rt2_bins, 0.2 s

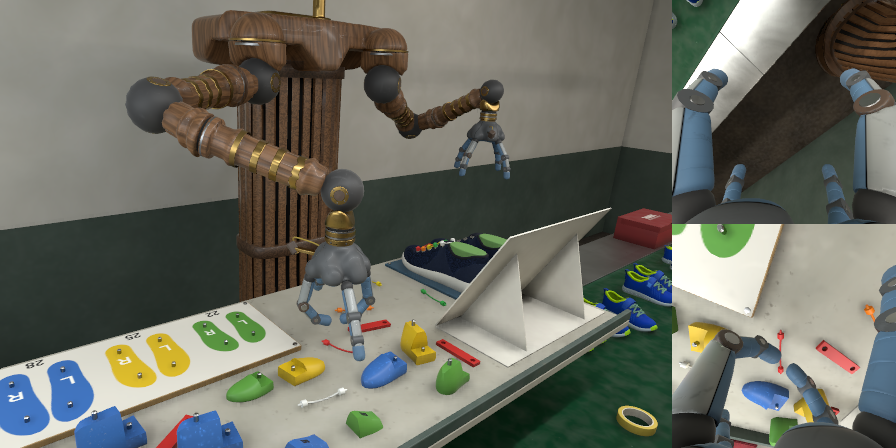R 645 -377 54, 0 0 -100, 37 93 0, 17, tips 0 -19 162, 146 0 157, 0 18 163, -146 0 157. L 267 604 220, 0 0 -100, 0 -100 0, 195, tips 0 110 179, 110 0 179, 0 -110 179, -110 0 179. Base. Camera 1336 -947 557, -74 60 -31, 62 79 4

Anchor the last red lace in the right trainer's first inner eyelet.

0 128 125 117 128 128 128 232 128 128 128 128 128 128 128 128 128 128 128 128 128 128 128 128 128 128 0 128 128 128 128 128 128 128 128 128 128 128 128 128 128 128
